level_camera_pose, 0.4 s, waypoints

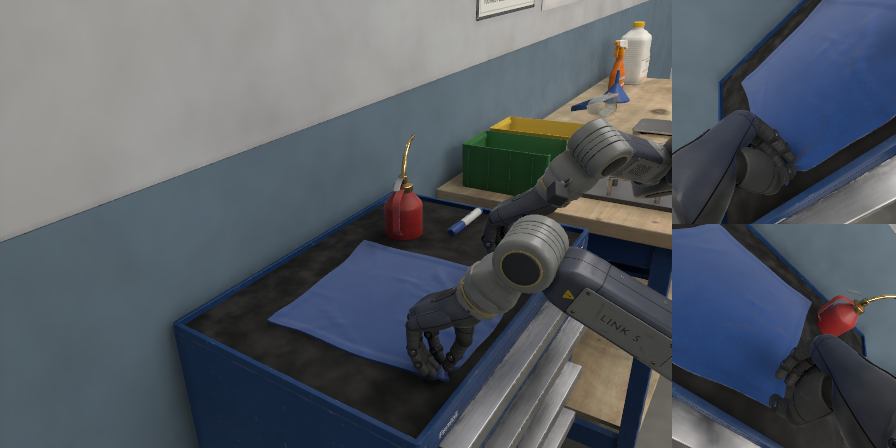R 265 467 837, 0 100 0, -82 0 57, 19, tips 15 30 124, 21 64 125, 4 64 125, -13 65 122, -27 67 109. L 116 499 624, 0 100 0, 76 0 -64, 0, tips 16 -39 124, 21 -54 125, 4 -53 124, -12 -48 122, -28 -50 109. Camera 515, -3 41 91, 100 6 0
R566617459500600500418500557019t500500500i500500500m500500500r500500500l500500500 L529625406500600500576500436000t500500500i500500500m500500500r500500500l500500500

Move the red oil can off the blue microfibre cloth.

R565624460500600500418500557020t499499500i500501500m501500501 Lt501492497i500505498m500501499
